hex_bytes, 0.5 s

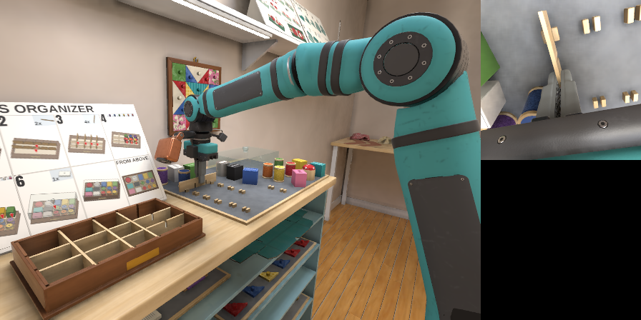R -121 250 791, 0 100 0, 79 0 -62, 3. Camera 1136, 1 22 97, 100 -4 0

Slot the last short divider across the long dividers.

7A293C544811801907FFC
